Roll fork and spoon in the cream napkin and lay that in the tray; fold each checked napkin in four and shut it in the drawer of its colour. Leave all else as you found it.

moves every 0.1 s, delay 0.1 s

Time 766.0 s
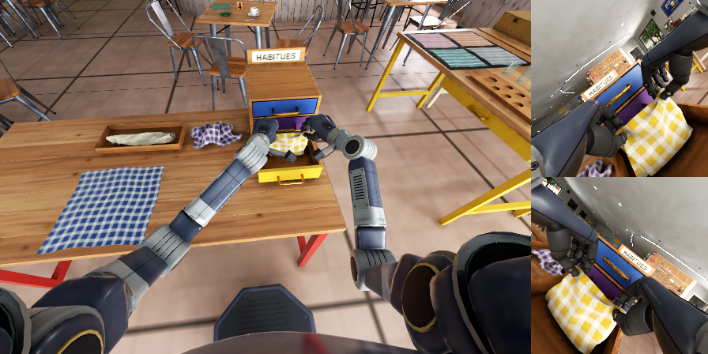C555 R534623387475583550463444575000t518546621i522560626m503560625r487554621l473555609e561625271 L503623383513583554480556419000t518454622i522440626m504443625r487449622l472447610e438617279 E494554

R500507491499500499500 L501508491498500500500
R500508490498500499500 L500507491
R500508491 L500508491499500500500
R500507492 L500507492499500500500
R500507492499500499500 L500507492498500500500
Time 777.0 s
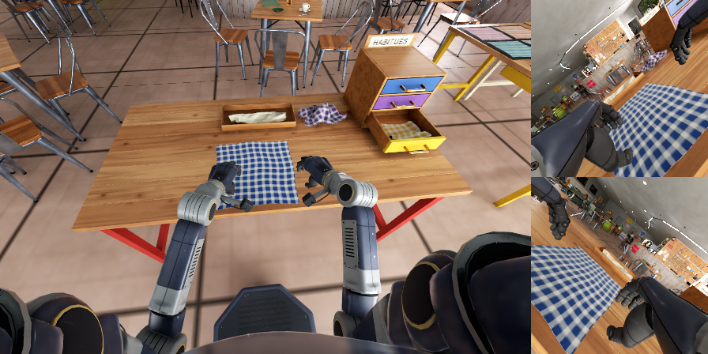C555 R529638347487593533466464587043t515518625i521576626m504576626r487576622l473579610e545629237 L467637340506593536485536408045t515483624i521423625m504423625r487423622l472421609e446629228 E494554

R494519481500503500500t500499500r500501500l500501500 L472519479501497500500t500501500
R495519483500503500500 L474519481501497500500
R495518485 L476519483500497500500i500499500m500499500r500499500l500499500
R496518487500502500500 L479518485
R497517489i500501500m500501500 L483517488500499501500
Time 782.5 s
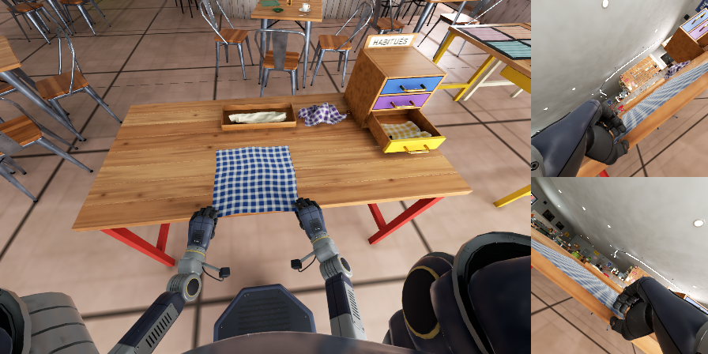C555 R525662331476565572480424562010t515534624i521559625m504559625r487558622l473559609e535618210 L452661323508565575493576435011t515467624i521442626m504441625r487442622l472441609e417616204 E494554

R500499499501500500500t500505500i500495500m500495500r500495500l500496500 Lt500496500i500506500m500505500r500505500l500505500
Rt500505500i500494500m500493499r500495500l500495500 L501499500t500496500i500505500m500505500r500506500l500505500
Rt500505500i500493499m500493499r500494500l500495500 L501499500t500496500i500506499m500505500r500506500l501505500
Rt500505500i500492499m500493499r500494500l500495500 Lt500496500i500507499m500505500r500506500l501505500
Rt500507500m501497499l500495500 Lt500495500i500507498m500506500l500505500
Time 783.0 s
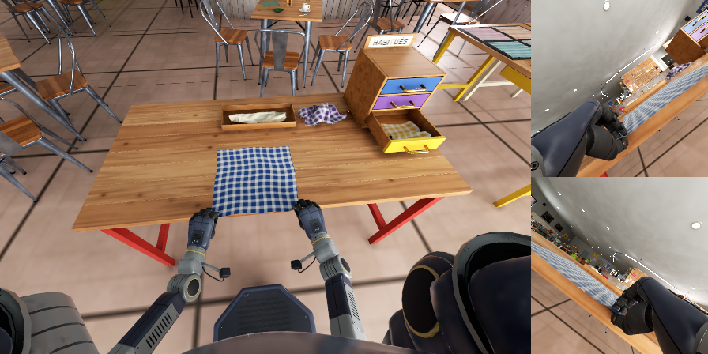C555 R525661331476564573480423561001t515539625i521554627m503555627r487550622l473552609e535618211 L452661323508564576493577436000t515462624i521447626m504448626r487451622l472448609e417616204 E494554

Rt500508499i500497499r500499500 L500501499500500500500t500495500i500503499m500506499l500503500
Rt500509497i499493498m501494498r501498499 Lt500494500
Rt500511496i499491497m500493497r501497499 Lt500492499m501503498
Rt500510496 L500502500
Rr500498499 Lt500490496i499507498m501506497
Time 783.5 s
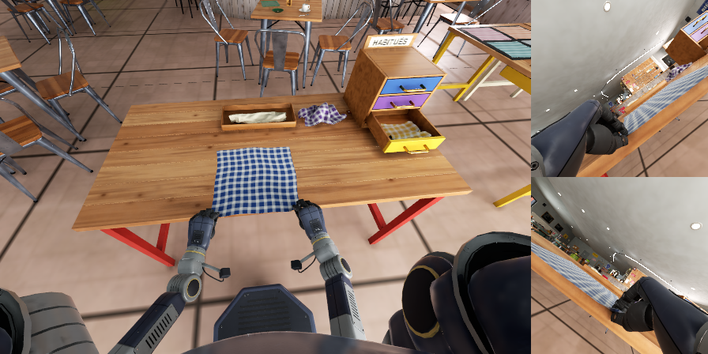C555 R525661331476564573480423561000t515540625i521553626m504555627r488548622l473549609e535618211 L452660323508564576493577436000t515460626i522447626m504448627r487453622l472451609e416616204 E494554

R500503500r500498499
R500502500 L501500500
R501500500 L500499500
R501497499 L500496500
R501494499 L500493499t501489497
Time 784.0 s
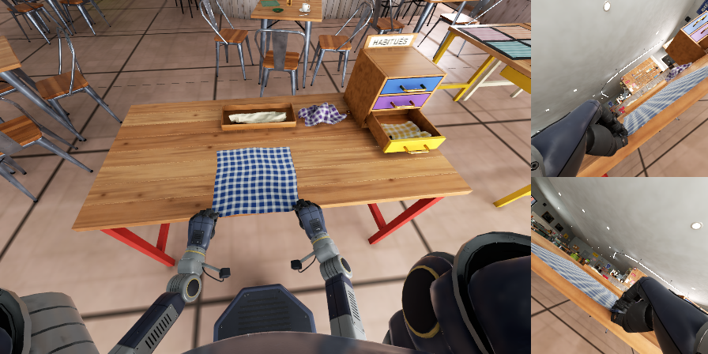C555 R525660331476564573480423561000t515540625i521552626m503554626r487547621l473549609e535617210 L452660323508564576493577436000t515460625i521449626m504451626r487453622l472451609e417615203 E494554

R501493499 L501492499
R500493499t500511496i499492497 L501494499t501488496
R500495499t501513496m500497499r500499500 L500496499t501487496i499507497m501505498
Rt501514495i499491497 Lt501486495i499508497
Rt501515495i499490497 Lt501485495m501506498
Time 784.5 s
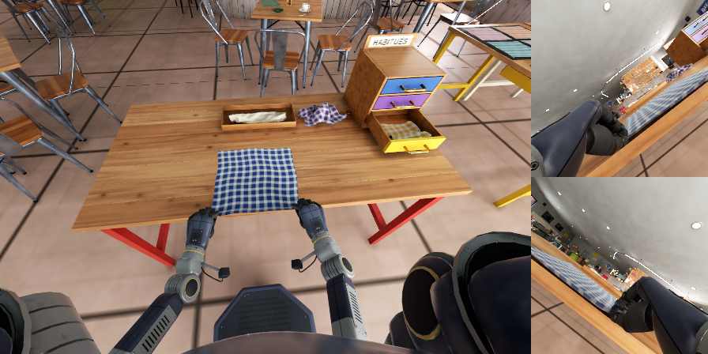C555 R525657331476564573480424561000t515541625i521553626m503550625r487546621l473549609e535617209 L452657323508564576493577436000t515459625i521448626m504451626r487453622l472451609e417615202 E494554

Rt501515494i499489496m501496498 Lt501484494i499510496m500506497
Rt501517494 Lt501483494m500507497
Rt501518493i498489496r500499499 Lt501482493i499511496m500507496
Rt501519493i498488496 Lt501481492i499512495
R501500500t502520492i498487495m500495498 L501499500t502480492
R502501500t502521492 Lt501479492i498513495
Rt502522490i498486494m501495497 L501500500t501478491m501507497
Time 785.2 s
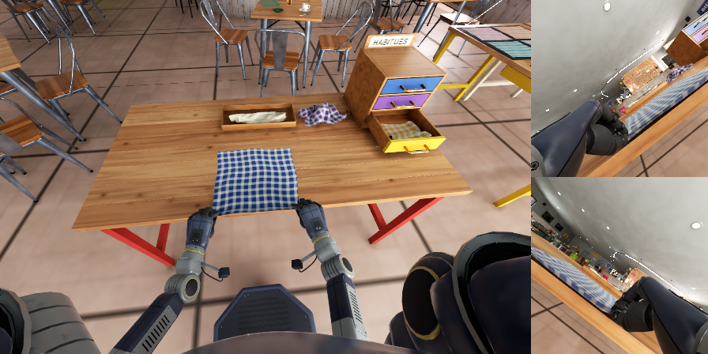C555 R525658331476564573480424561000t515542625i522552626m504549625r488545620l473549609e536617209 L452657323508564576493577436000t516458625i523447626m503452626r487453622l472451609e417615202 E494554

Rt502523490m501494497 Lt501477490i497514494m501507496
Rt502524490i498485494 Lt501477489i497516493
Rt503525489i499484493r501500500 Lt502476489m502507496
Ri499483493 Lt502475488i499517493
R500499500t503526488i499482493m501493497 Li501517493
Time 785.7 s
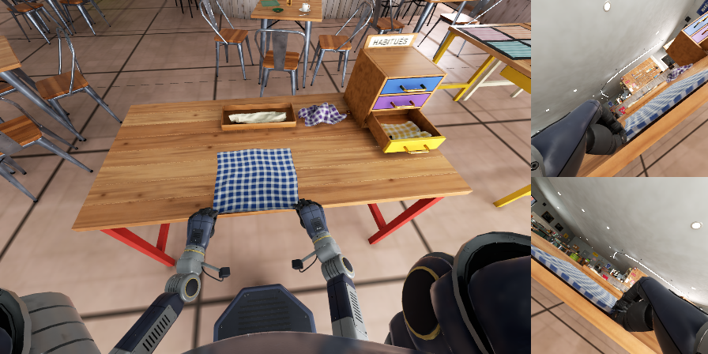C555 R525658331476564573480423561000t515543624i524551626m504549625r488545620l473549609e536617209 L452657323508564576493577436000t516455624i518447626m503453626r487453622l472451609e417615202 E494554

Rt503527487m501493496 Lt502475488i501518493m501508496
R500499500t503528486i496482492m500492496 L500499500t503474487i501519492
R500495502i497482492 L500494502t502474487
R500490504 L500489504t500475488
R500486507499500500500m502492496 L500486506499500500500
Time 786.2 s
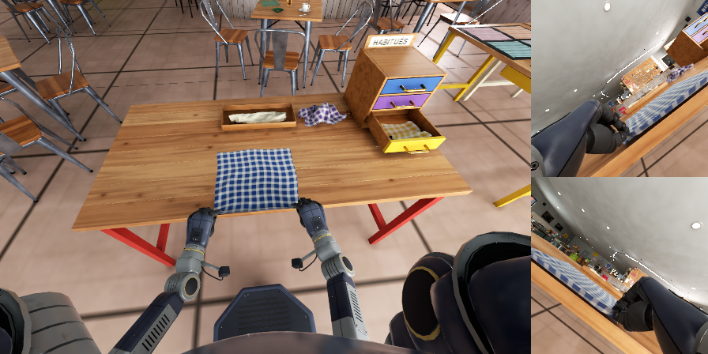C555 R525655332476564573480423561000t514544624i521552626m502549625r489545620l473549609e536617209 L452655324508564576493577436000t517452623i525447627m504459623r487453622l472451609e418615201 E494554

R499484508e513502500 L501484508498500500500
R499481509499500499500e516502500 L501482509t501477488
R499480509498500499500 L500480509499500500500
R499479509 L499479509499500500500
R498479510 L500478510499500500500
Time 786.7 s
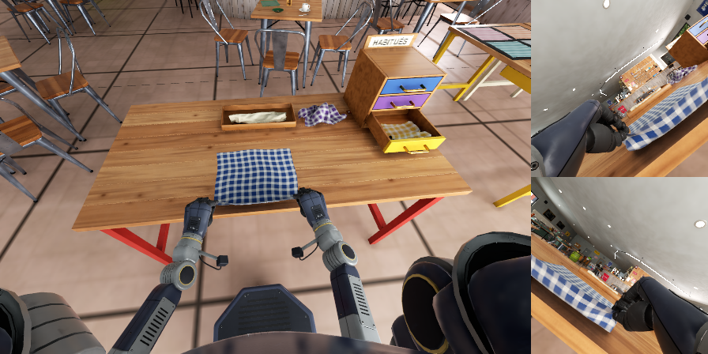C555 R524646337477567571479426564000t514544624i521551626m504549625r489545620l473549609e544619209 L452645329508566574493575434000t517451623i525446627m504459623r487453622l472451609e424617200 E494554

R499478510500500500500 L500478510
R500477510499500500500 L500477510499500500500
R499476511 L500476511
R499474512e503507512 L500475511
R499473512 L500474511
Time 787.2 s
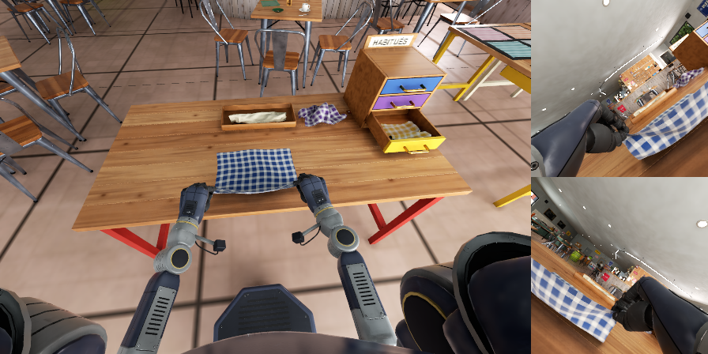C555 R523633343477567570479426564000t514544624i521551626m504549626r489545620l473549609e553622215 L451633335508568573493574433000t517451623i525446627m504459623r487453622l472451609e438621203 E494554

R499472512 L499471511
R498470512 L498470511499500500500
R499470511 L499470511
R499471509499500500500 L499470510
R498472507 L499471508
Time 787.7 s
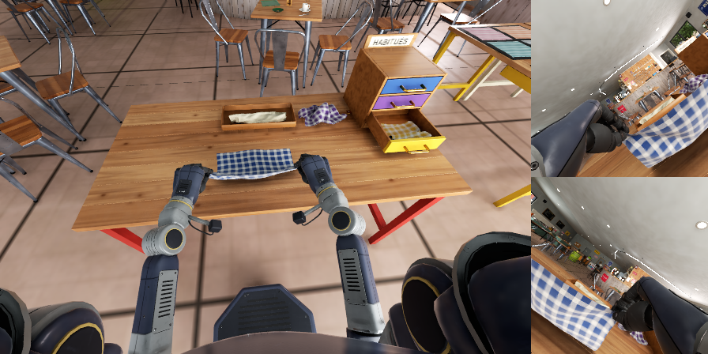C555 R523618349477568569479427565000t514544624i521551626m504549626r489545620l473549609e546626224 L451617341508568573493573432000t517451623i525446627m504459623r487453622l472451609e448626213 E494554

R498473505 L499472507
R498473503501500500500 L499472506
R498472501 L498472504501500500500
R497471500 L496472503
R496471501501501501500 L495472502502500500500
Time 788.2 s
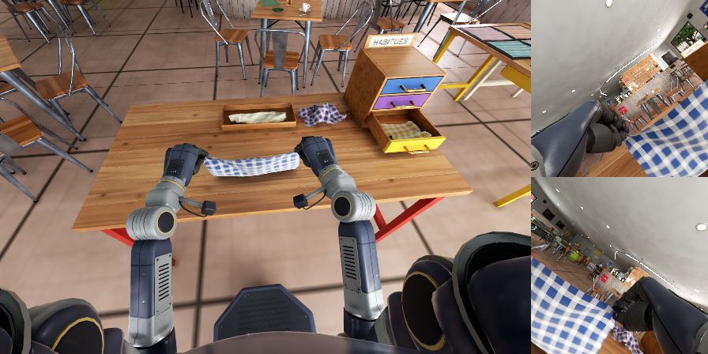C555 R522603351477568570479427565000t514545624i521551626m504549626r489545620l473549609e547629235 L450602344508568573493573433000t517451623i525446627m504459623r487453622l472451609e446629225 E494554

R495471501502501501500 L494471502
R494472500 L494471502502501500500
R493473500502501500500 L493473502
R493475500 L493475502
R492478499501501501500 L492477502501500500500
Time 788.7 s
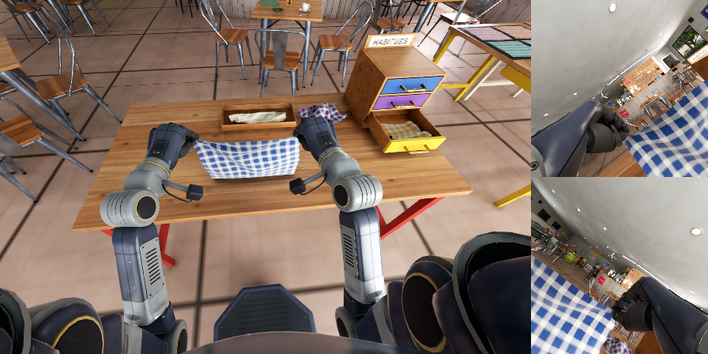C555 R518588352478566572481425563000t514545624i521551626m504549626r489545620l473549609e550630247 L446587346508566575492575435000t517451623i525446627m504459623r487453622l472451609e443630239 E494554

R492481499501501501500 L491481503502500500500
R492484498501501500500 L490485503
R489487497501501500500 L488488503500501500500
R486490496 L486490504
R481492494500502500500 L482491505500501500500
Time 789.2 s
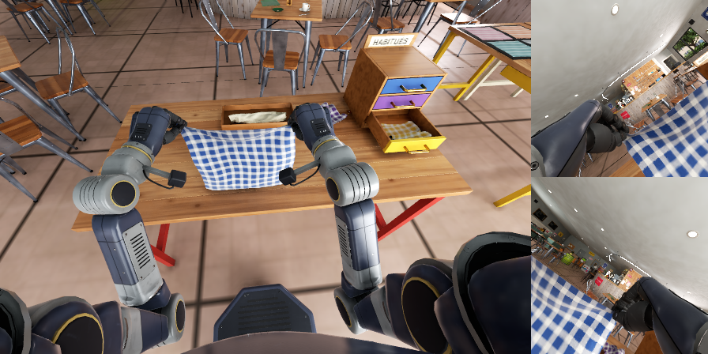C555 R513580352479565573482424562000t514544624i521551626m504549626r489545620l473549609e551629257 L440579348509565575492576435000t517451623i525446627m504459623r487453622l472451609e439629249 E494554

R476492492500503500500 L478491505
R472492490500503500500 L474492505500502500500e485495515
R468492489499504500500 L471492505
R464492487499504499500 L467492505500502500500
R462493486500504499500 L465493505499502500500
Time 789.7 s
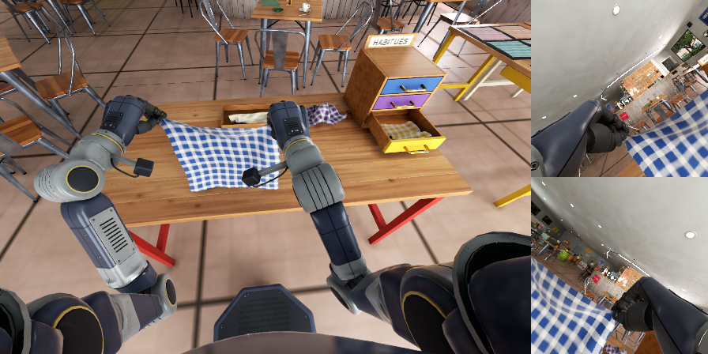C555 R497576346484566574486425564000t514545624i521551626m504549626r489545620l473549609e547627268 L425575352511565575490576436000t517451623i525446627m504459623r487453622l472451609e431626258 E494554

R462494486500504500500 L464493505499502500500
R461494485499505500500e476487529 L464493505500502500500
R461494485499505500500e472485528 L464494505500502500500
R462494486499504500500 L466495505
R463494486499504500500 L467495505499501501500
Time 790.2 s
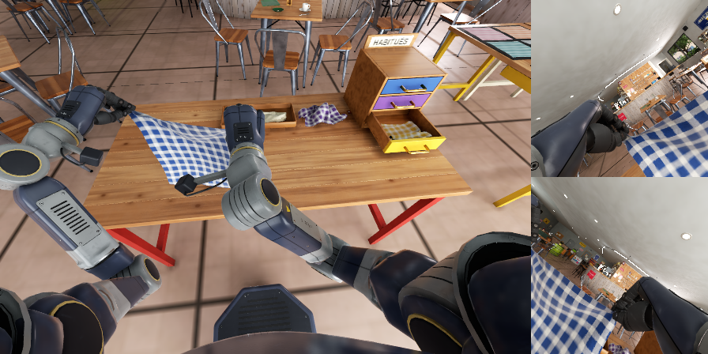C555 R476573339490566574492425566000t514545624i521552626m504549626r489545620l473549609e533620282 L406572355514566574488575435000t517451623i525446627m504459623r487453622l472451609e421620266 E494554

R466494485500504500500 L470496504499502501500
R470496486500503500500 L473496504500502500500
R473497489499503500500 L476496503500501500500
R478497491 L480497503
R483497493500502500500 L485497502500501500500
